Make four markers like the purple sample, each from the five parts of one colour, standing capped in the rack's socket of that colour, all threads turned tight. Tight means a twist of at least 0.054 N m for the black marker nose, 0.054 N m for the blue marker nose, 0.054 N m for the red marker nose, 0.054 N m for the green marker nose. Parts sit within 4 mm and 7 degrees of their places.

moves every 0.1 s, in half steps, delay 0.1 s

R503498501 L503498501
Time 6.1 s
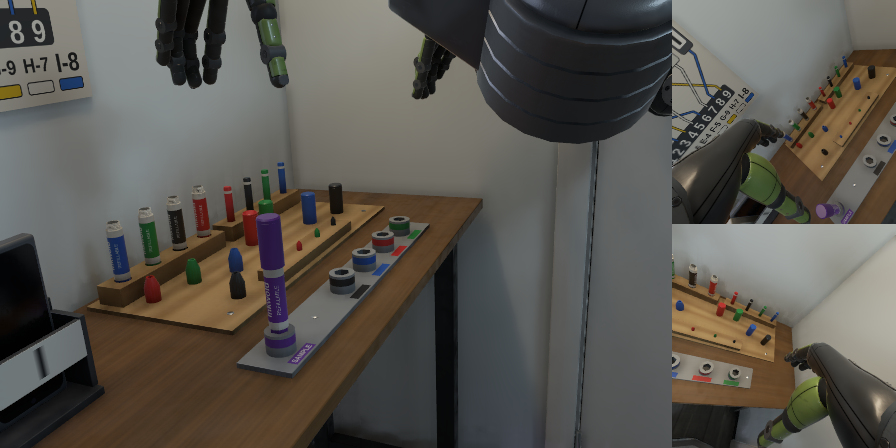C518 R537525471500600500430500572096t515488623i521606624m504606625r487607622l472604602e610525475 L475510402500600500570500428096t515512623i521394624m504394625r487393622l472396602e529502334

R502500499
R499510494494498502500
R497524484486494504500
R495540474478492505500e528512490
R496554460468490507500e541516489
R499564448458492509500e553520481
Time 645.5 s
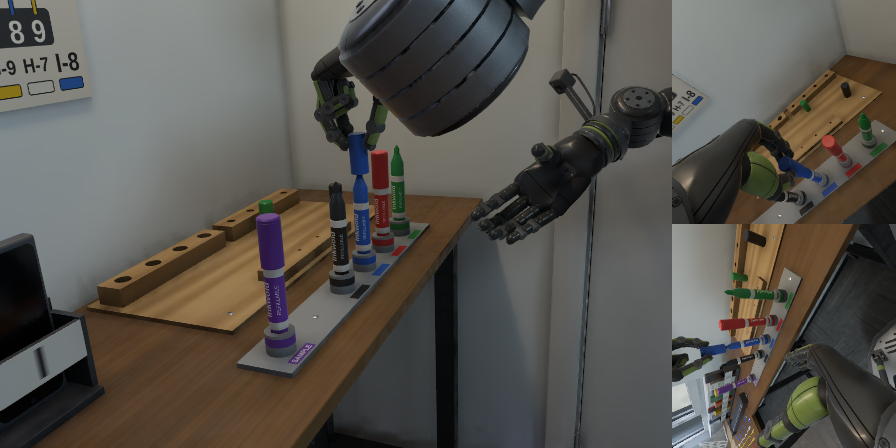C518 R548551439433492426451579537096t515488623i521606624m504606625r487607622l472604602e668527452 L503534439500600502584501446014t515468624i524438625m507439625r490458556l478458551e513504351

L503510501
L503510503
L503508503
L503508501
L501510502
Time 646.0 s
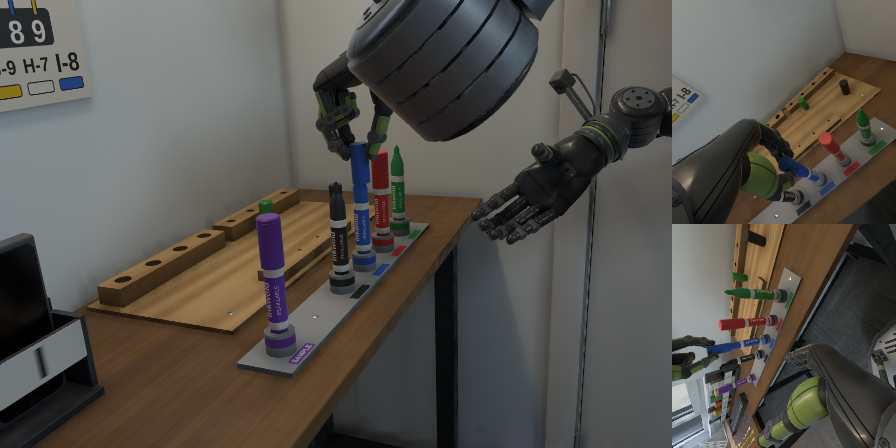C518 R548551439433493426451579537096t515488623i521606624m504606625r487607622l472604602e668527452 L503536439500600502584501446014t515468624i524438625m507439625r490458556l478458551e514504350

L501510502
L503510501
L503508501
L503506501
L501506502
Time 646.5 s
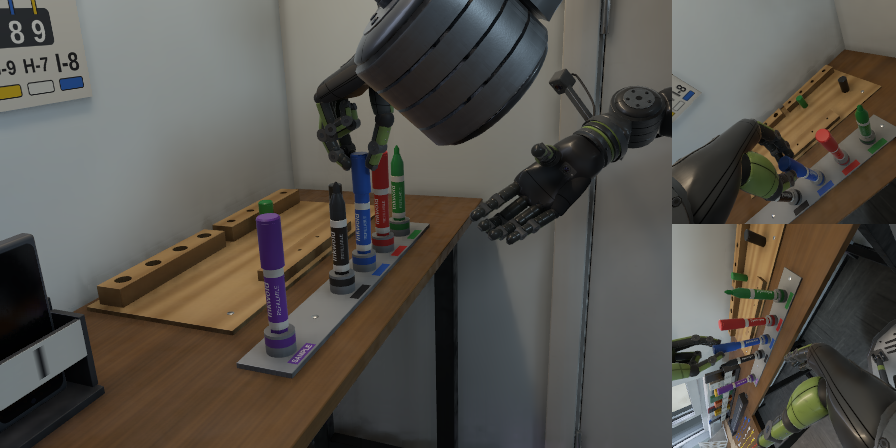C518 R548551439433492426451579537096t515488623i521606624m504606625r487607622l472604602e668527452 L503539439500600502584501446014t515468624i524438625m507439625r490458556l478458551e515505349

L501506502
L501504502
L503504501
L503506501
L501506502
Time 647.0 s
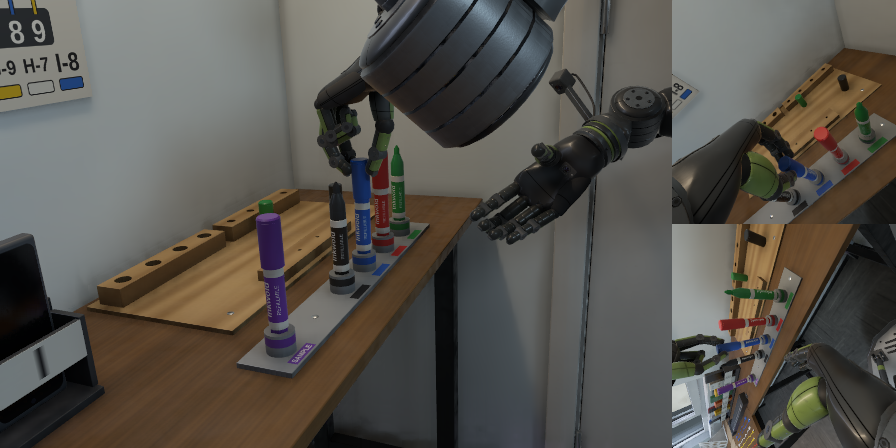C518 R548551439433492426451579537096t515488623i521606624m504606625r487607622l472604602e668527452 L503541439500600502584501446014t515468624i524438625m507439625r490458556l478458551e516505349

L501506502
L500506500
hold
L502504499500500500500
hold
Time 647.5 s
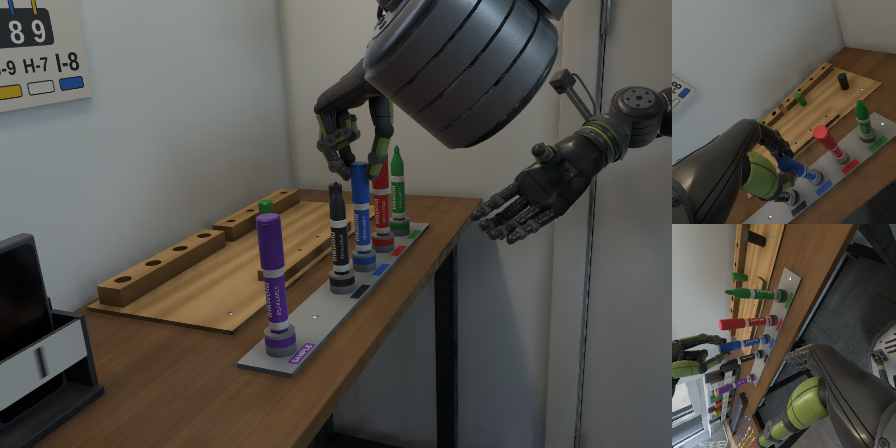C518 R548551439433492426451579537096t515488623i521606624m504606625r487607622l472604602e668527452 L503543439499600502584502446014t515468624i524439625m507439625r490458556l478458551e516505349

hold
L503500501
L503498501
hold
L501496502
L501494502
L501492502
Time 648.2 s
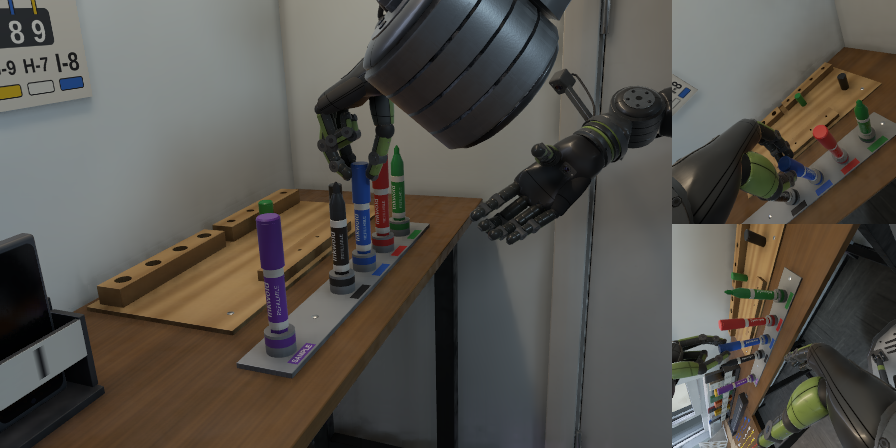C518 R548551439433493426451579537096t515488623i521606624m504606625r487607622l472604602e668527452 L503542439500600502584501446014t515468624i524439625m507439625r490458556l478458551e516505349

hold
hold
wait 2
L501502502
hold
L503502501
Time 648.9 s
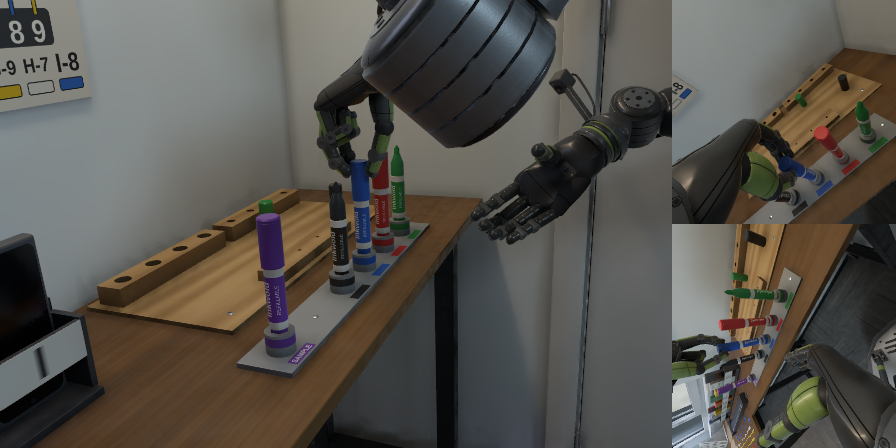C518 R548551439433493426451579537096t515488623i521606624m504606625r487607622l472604602e668527452 L503542439500600502584501446014t515468624i524439625m507439625r490458556l478458551e516505349

hold
L501502502
hold
hold
L501498502
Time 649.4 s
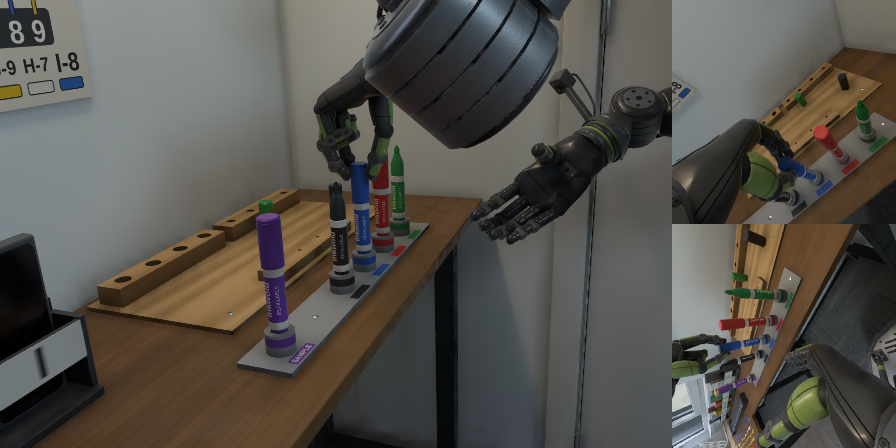C518 R548551439433492426451579537096t515488623i521606624m504606625r487607622l472604602e668527452 L503542439500600502584501446014t515468624i524439625m507439625r490458556l478458551e516505349

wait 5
Lt501490498i499505499m499505498
Lt500498500i500501500m500501500
Lt500502500i500498500m500498500
Lt500503500i500496500m501496500
Lt500507500i500492500m500492500r500501502l500501501
Lt500509500i500490500m500490500r500503503
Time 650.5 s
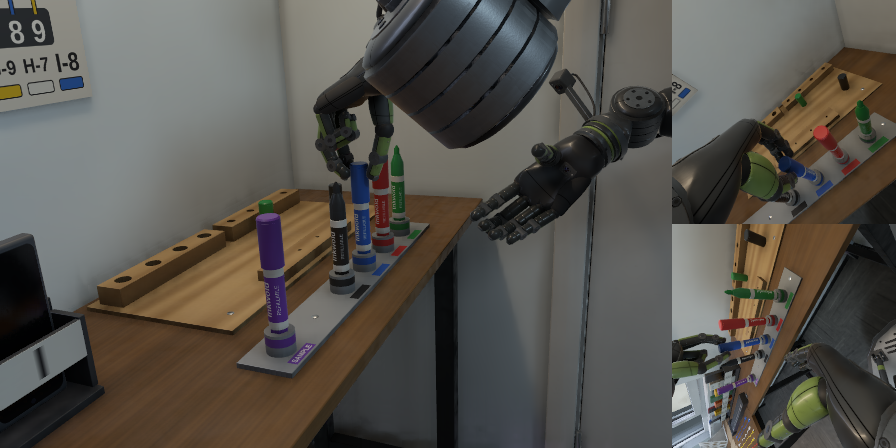C518 R548551439433492426451579537096t515488623i521606624m504606625r487607622l472604602e668527452 L503542439500600502584501446020t515471625i524435625m507436625r490458556l478458551e516505349

Li500494500m500493500r500501506l501502505
Li499497500m500497500r500501504l501501504
Lt500501500l501501506
Lr500499504
Lr500499504l500501503
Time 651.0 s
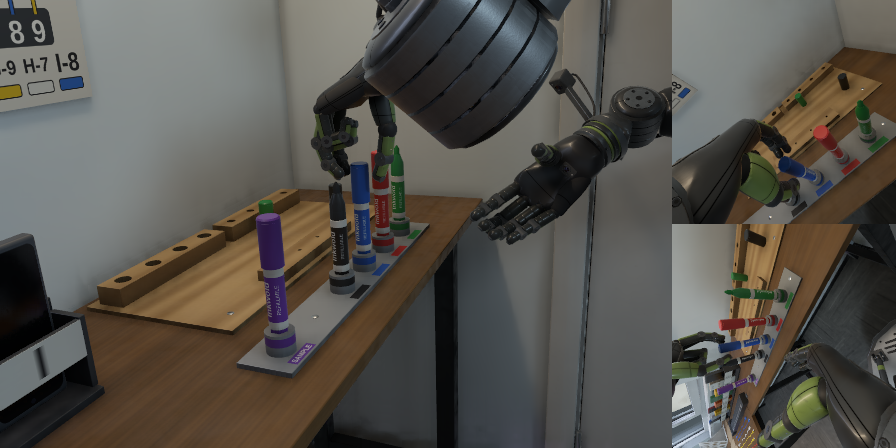C518 R548551439433493426451579537096t515488623i521606624m504606625r487607622l472604602e668527452 L503542439500600502584501446036t515479625i524428625m507428625r490460562l479461557e516505349

Ll500500502
Lr500500502
Lr500501501
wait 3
L503496501
hold
L501496502
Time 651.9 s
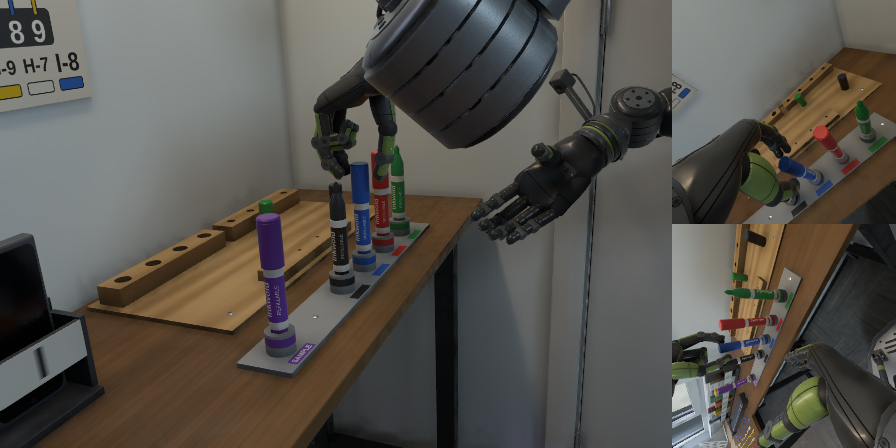C518 R548551439433493426451579537096t515488623i521606624m504606625r487607622l472604602e668527452 L503542439500600502584501446036t515479625i523428625m507428625r490460566l479461560e516505349

hold
hold
L503490501
L503482501
L501474502
L501468502
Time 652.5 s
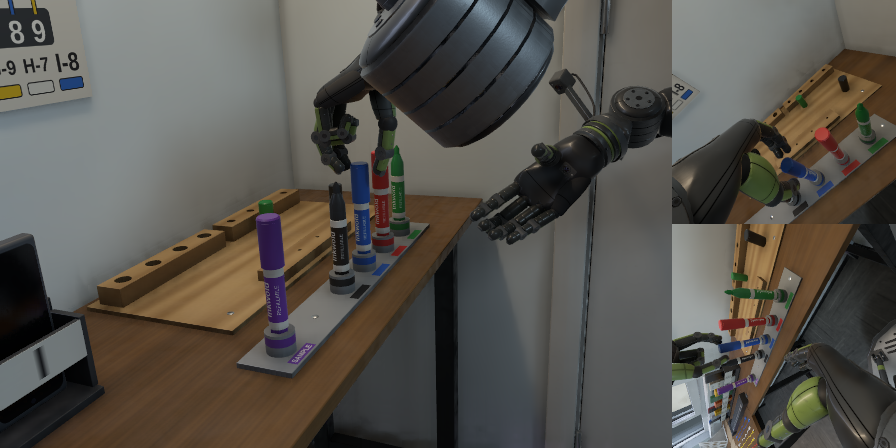C518 R548551439433492426451579537096t515488623i521606624m504606625r487607622l472604602e668527452 L503540439500600502584501446036t515479625i523428625m507428625r490460566l479461560e516505349

L496468506
L492476512
L484486522
L477494532
L473498538
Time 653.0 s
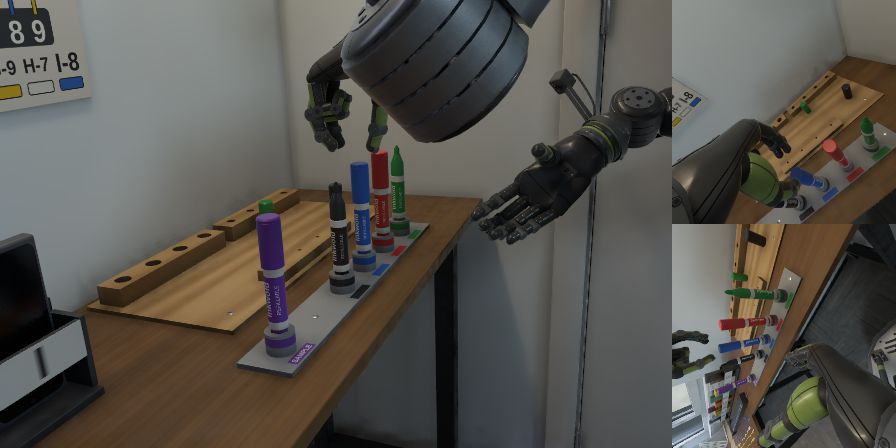C518 R548551439433493426451579537096t515488623i521606624m504606625r487607622l472604602e668527452 L501534441500600502584501446036t515479625i523428625m507428625r490460566l479461560e513505353

L470500541
L466502543498502501500
L465504546
L465504550
L463504551
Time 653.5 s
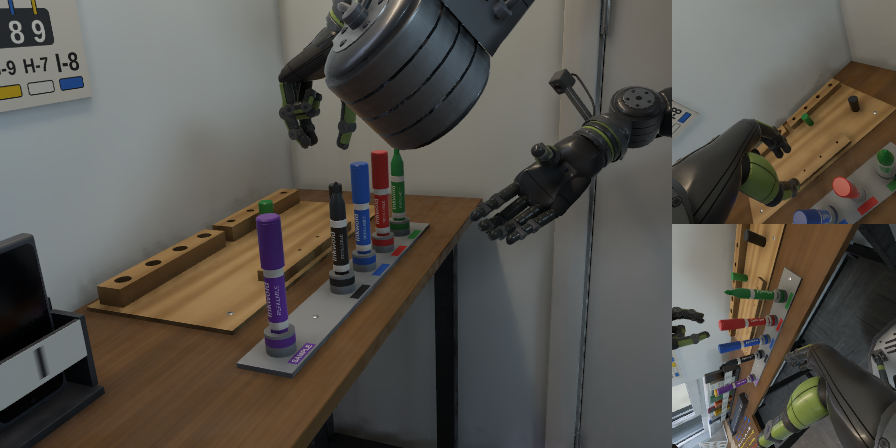C518 R548551439433493427451579537096t515488623i521606624m504606625r487607622l472604602e668527452 L492535452500600501584501445036t515479625i523428625m507428625r490460566l479461560e510508365

L461502552
L462502553
L462506553500502500500
L461512552e489494544
L463520546
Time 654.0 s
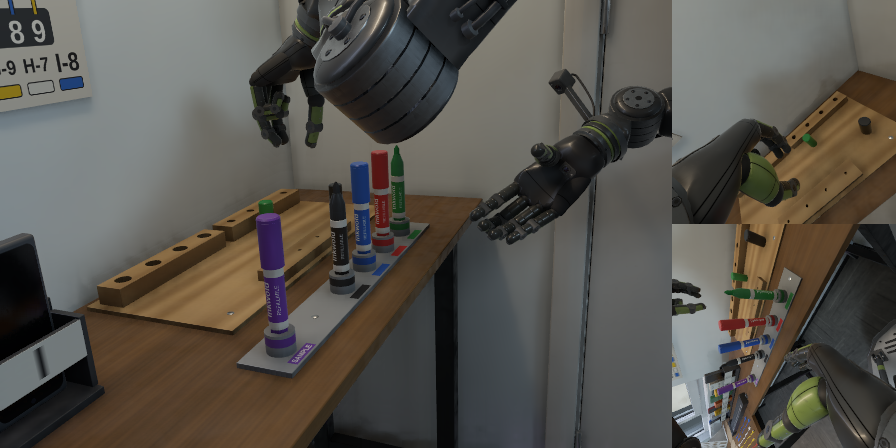C518 R548551439433492427451579537096t515488623i521606624m504606625r487607622l472604602e668527452 L481536467500600500583500445036t515479625i523428625m507428625r490460566l479461560e508509379

L468528542
L473534538501502502500
L473536533
L477538527
L481540526
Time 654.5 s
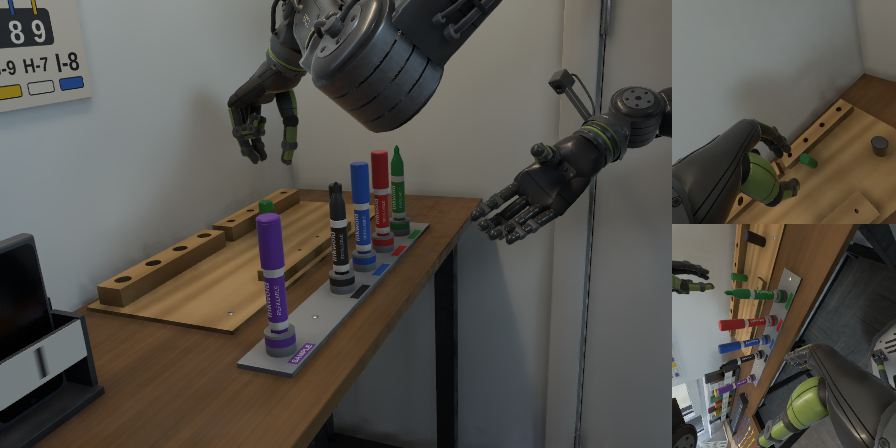C518 R548551439433492427451579537096t515488623i521606624m504606625r487607622l472604602e668527452 L472545478500600500583500444036t515479625i523428625m507428625r490460566l479461560e507509390

L486540519
L494538511
L500536504
L502530499
L502516499
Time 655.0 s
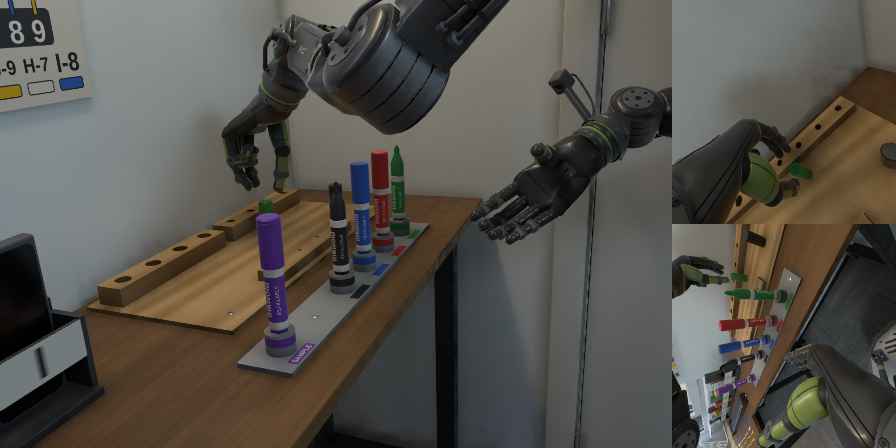C518 R548551439433492427451579537096t515488623i521606624m504606625r487607622l472604602e668527452 L468556483500600500583500444036t515479625i523428625m507428625r490460566l479461560e510511395

hold
hold
hold
L502496499498500501500
L502498499
L502504499
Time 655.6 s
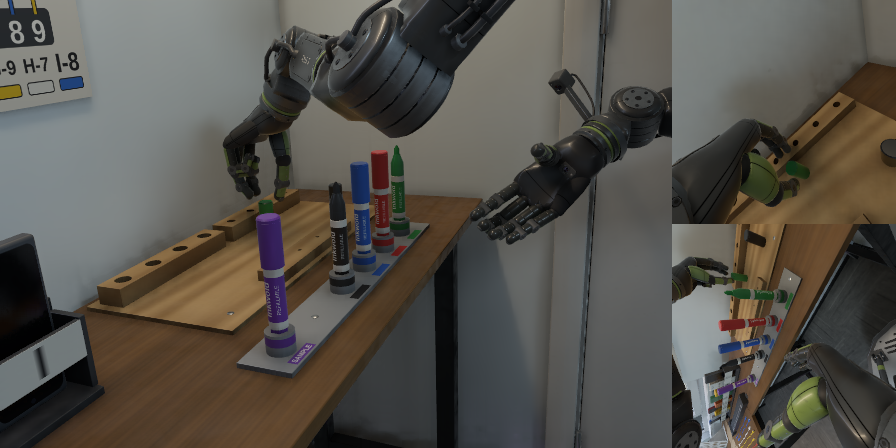C518 R548551439433492426451579537096t515488623i521606624m504606625r487607622l472604602e668527452 L468559483500600500583500444036t515479625i523428625m507428625r490460566l479461560e510511395

L502512499
L502516499
L501518497500502500500
L503518497
L504514498
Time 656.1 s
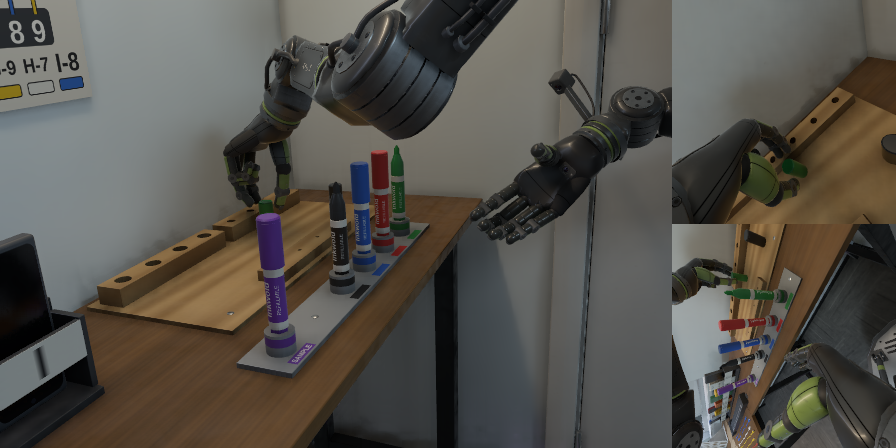C518 R548551439433492426451579537096t515488623i521606624m504606625r487607622l472604602e668527452 L468562483500600500582500443036t515479625i523428625m507428625r490460566l479461560e511512395

L502506499
L502500499
hold
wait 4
L501498497
hold
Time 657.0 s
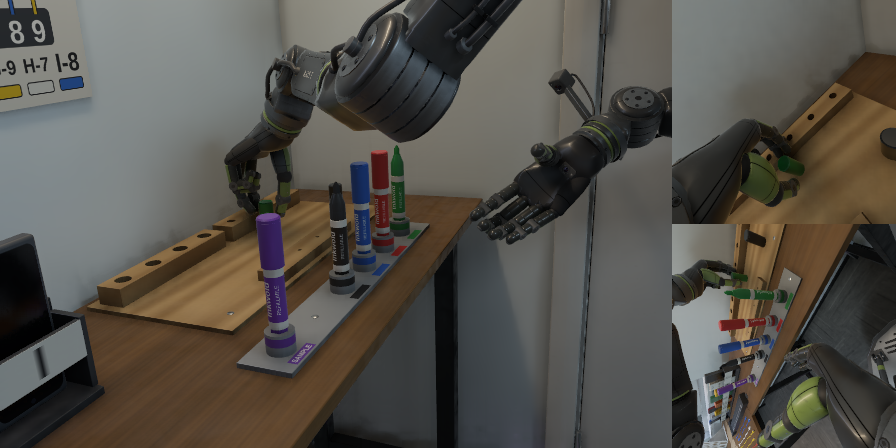C518 R548551439433492426451579537096t515488623i521606624m504606625r487607622l472604602e668527452 L468565482500600500582500443036t515479625i523428625m507428625r490460566l479461560e512513395

hold
hold
L503498503t500494500i500505500m500505500
hold
Li500505500m500505500
Lt500495500i500505500m500505500
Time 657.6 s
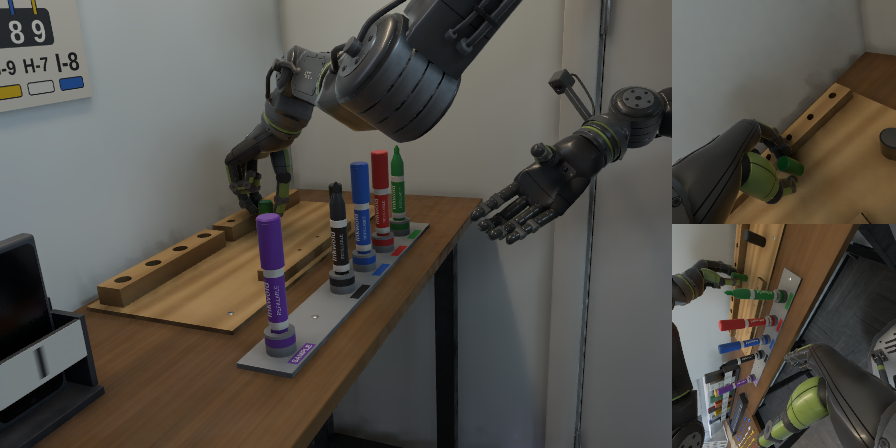C518 R548551439433492426451579537096t515488623i521606624m504606625r487607622l472604602e668527452 L468565482500600500582500443027t515474625i523432625m507432625r490460566l479461560e512513395

Lt500495500i500505500m500505500
Lt500495500i500505500m500505500
Lt500495500i500505500m500505500
Lt500500499i500506500m499500500
Lt500493498i500503499m500502499
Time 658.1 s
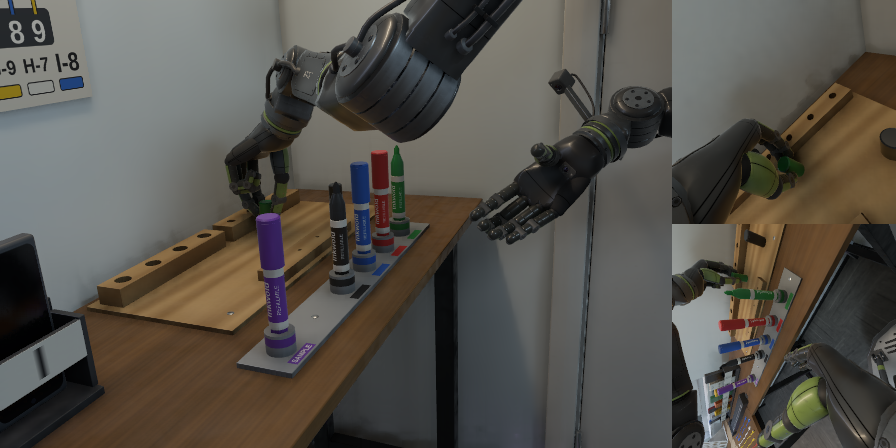C518 R548551439433492426451579537096t515488623i521606624m504606625r487607622l472604602e668527452 L468565482500600500582500443017t515470625i524438626m507438626r490460566l479461560e512513395

Lt501486496i499504498m500505498r500500497l500500497
Lt502483495i499505497m500506497l501500497
Lt502488497i499505498m499505498r500500497
Lt502488497i499507498m499507498r500500497l501499498
Ll500500498
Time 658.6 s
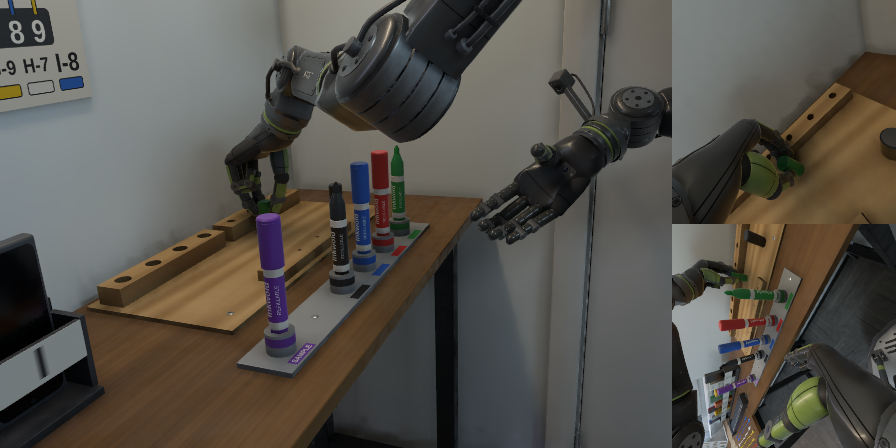C518 R548551439433492426451579537096t515488623i521606624m504606625r487607622l472604602e668527452 L468565482500600500582500443015t515467624i524438625m506438625r490460563l479461557e512513395

Lr500500497l500500498
Lt501487496m500506497r500500497l500500498
L501496502t501486496i498507498l500499498
L503490501m500506497r500499497l500499498
L503484501t502485495l500499498
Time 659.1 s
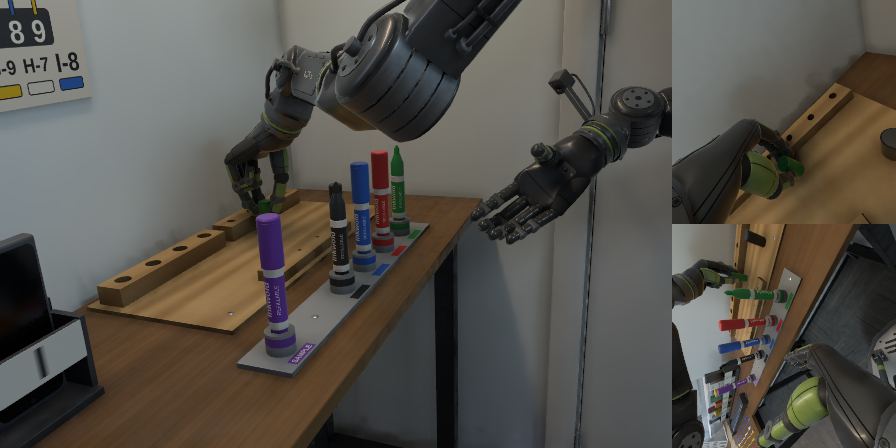C518 R548551439433492426451579537096t515488623i521606624m504606625r487607622l472604602e668527452 L468564483500600500582500443014t515468624i523438625m506439625r491460558l479460553e512512395

L502476499i499508497
L502468499m500507497r499499499l500499499
L502456499i499509497l500499499
L502450499e483484496
L502452499t501484495r500498499
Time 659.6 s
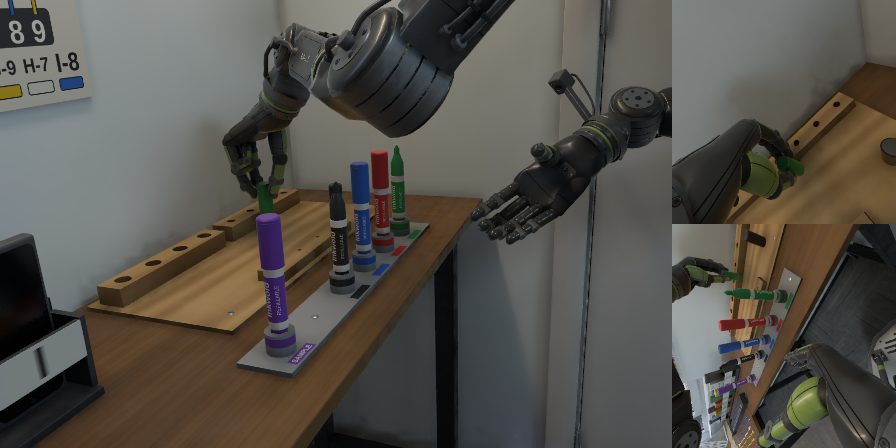C518 R548551439433492426451579537096t515488623i521606624m504606625r487607622l472604602e668527452 L468556483500600500582500443014t515467624i524438625m506438625r490458557l478458551e510511395

L502460499
L504462498m500508497
L508458499499498498500
L516456497
L524456496
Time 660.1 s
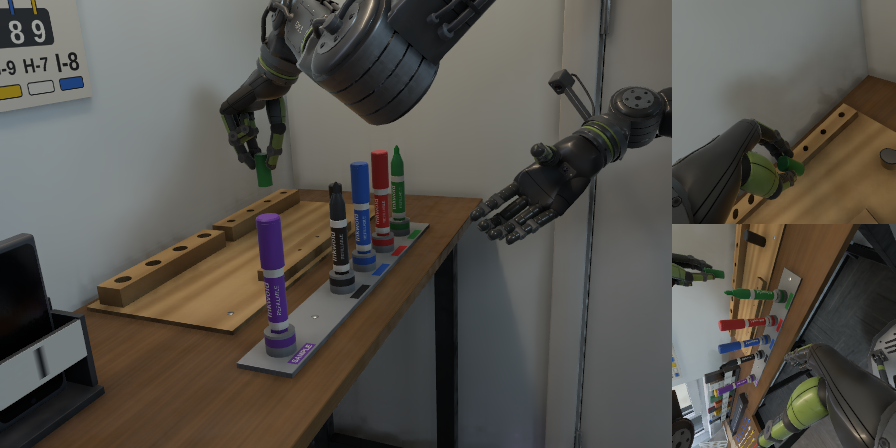C518 R548551439433492426451579537096t515488623i521606624m504606625r487607622l472604602e668527452 L469544482500600500583500444014t515467624i524438625m506438625r490457556l478458551e507508394

L536460493
L546464491
L552468488500498500500
L554468488
L554468490t502483494
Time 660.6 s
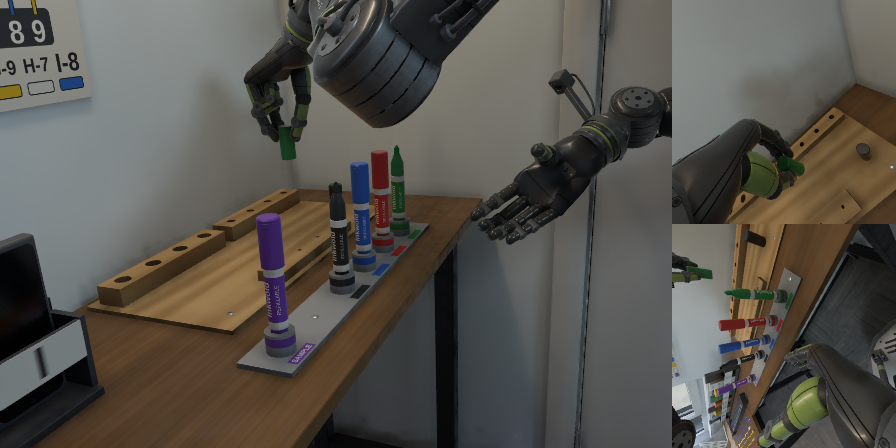C518 R548551439433492426451579537096t515488623i521606624m504606625r487607622l472604602e668527452 L480536480500600500583500445014t515467624i524438625m506438625r490457556l478458551e507509393

L554470490
L556470489
L556472489498498501500
L557476486
L557482486e506506504
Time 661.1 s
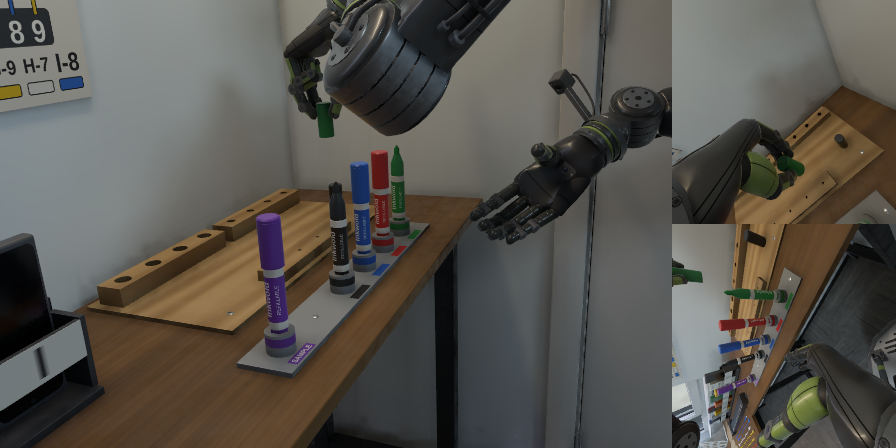C518 R548551439433492426451579537096t515488623i521606624m504606625r487607622l472604602e668527452 L494528477499600500584500446014t515467624i524438625m506438625r490457556l478458551e509511393

L557490486e508508503
L555496487499498498500e512512503
L554500488
L550502489
L546504491500500500500
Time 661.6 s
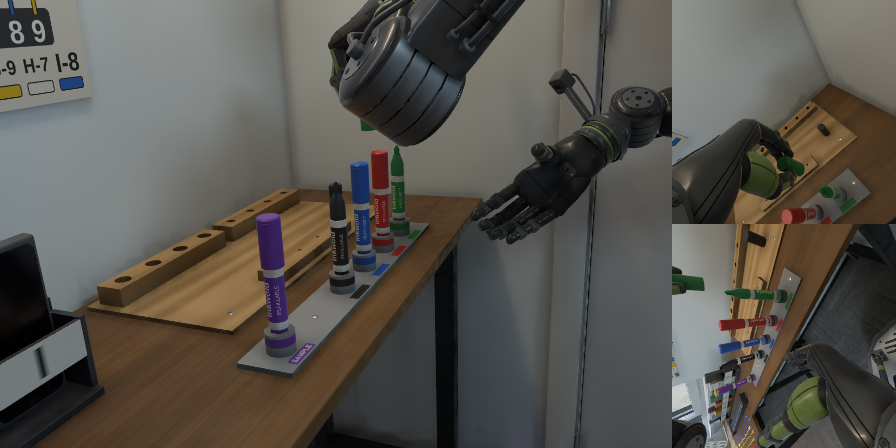C518 R548551439433492426451579537096t515488623i521606624m504606625r487607622l472604602e668527452 L509527473500600500584500446014t515467624i524438625m506438625r490457556l478458551e512513394

L540508491
L532512493
L524516496
L514510498
Lt503484495i498509497
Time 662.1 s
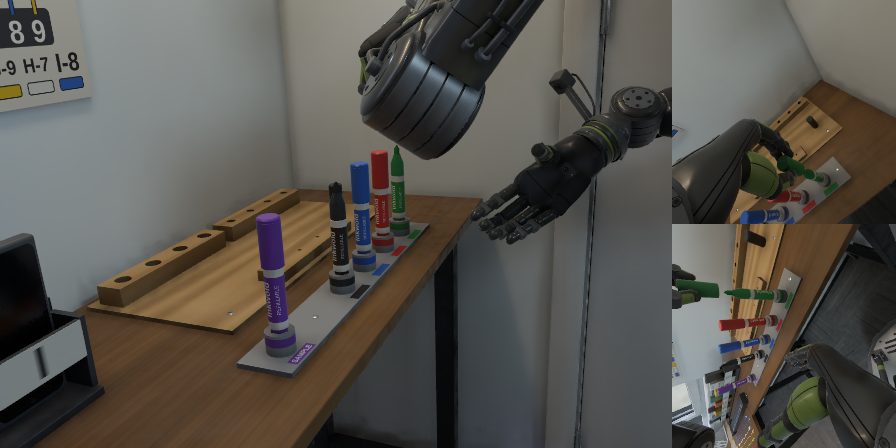C518 R548551439433492426451579537096t515488623i521606624m504606625r487607622l472604602e668527452 L518530471500600500584500446014t515467624i524438625m506438625r490457556l478458551e517517394

hold
hold
hold
hold
hold
L500502500
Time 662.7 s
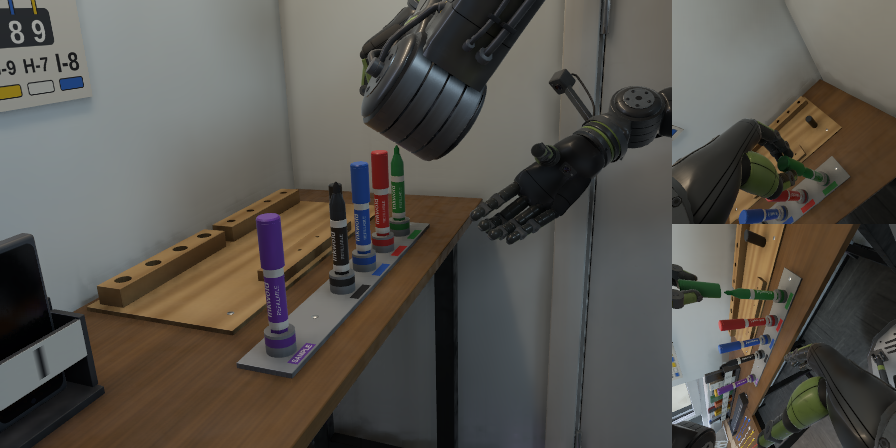C518 R548551439433492426451579537096t515488623i521606624m504606625r487607622l472604602e668527452 L518530471500600500584500446014t516467624i524438625m506439625r490457556l478458551e517517394

L500504500499498503500
L499506498
L500504500499500503500
L500504500
L502506499499500503500
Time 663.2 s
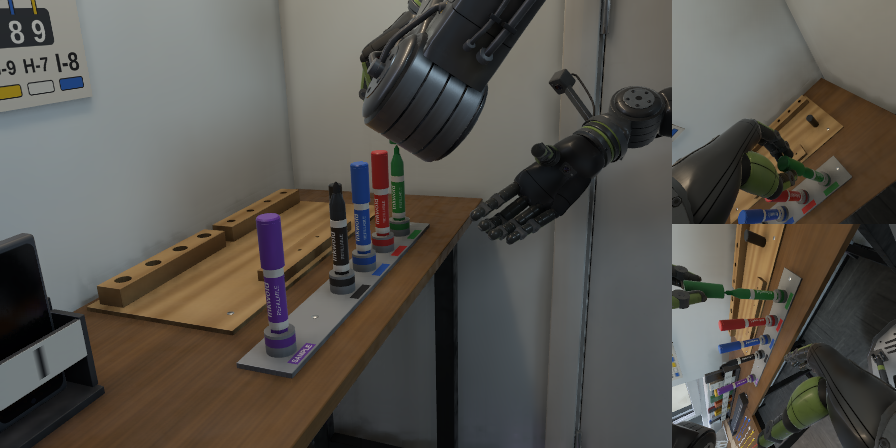C518 R548551439433492426451579537096t515488623i521606624m504606625r487607622l472604602e668527452 L518532471498600499585501447014t516467624i524438625m506439625r490457556l478458551e517517393

L501510497
L501510497t501484494
L502510499
L500510500
L500510500
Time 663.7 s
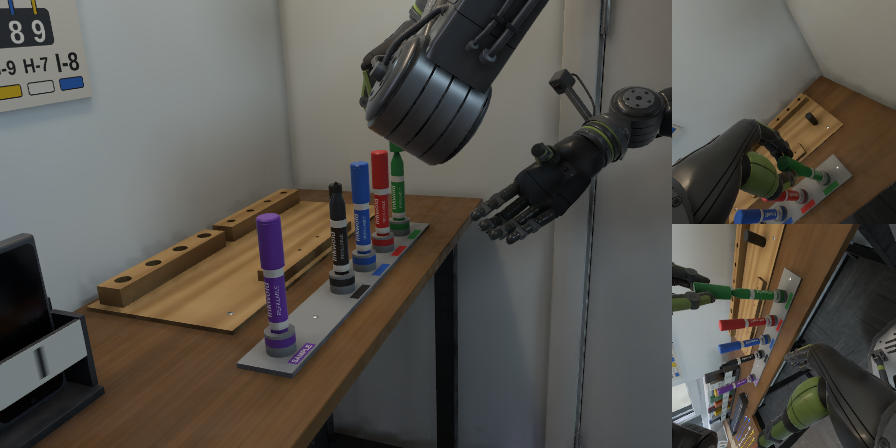C518 R548551439433492426451579537096t515488623i521606624m504606625r487607622l472604602e668527452 L518535471498600499585501447014t516467624i524438625m506439625r490457556l478458551e518518392

L502508499
L502508499
L503510501
L503510501
L502510499
